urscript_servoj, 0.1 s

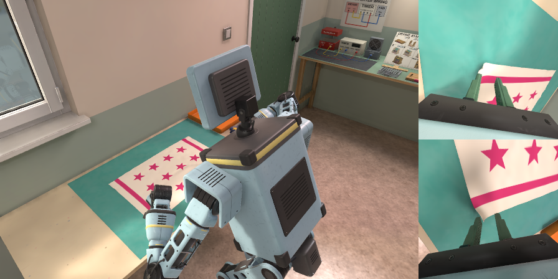R joints 117 66 -120 142 -138 70 -2, 383 -267 42, 40 -1 -92, 92 0 40, 30. L joints 27 45 -14 142 33 -100 -48, 383 288 43, 41 0 -91, 91 -1 41, 30. Torso joints 415. Base. Camera -413 755 1091, 56 -59 -58, -74 -68 -2
servoj([2.0457, 1.1520, -2.0912, 2.4823, -2.4056, 1.2250, -0.0367]) # right
rq_move(185) # right
servoj([0.4647, 0.7888, -0.2430, 2.4818, 0.5788, -1.7507, -0.8383]) # left
rq_move(186) # left
set_torso([0.415])
set_base([0.000, 0.000, 0.0000])

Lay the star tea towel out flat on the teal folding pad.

servoj([2.0580, 1.1501, -2.0845, 2.4740, -2.3657, 1.2231, -0.0547]) # right
rq_move(179) # right
servoj([0.4939, 0.7837, -0.2386, 2.4697, 0.6202, -1.7818, -0.8384]) # left
rq_move(179) # left
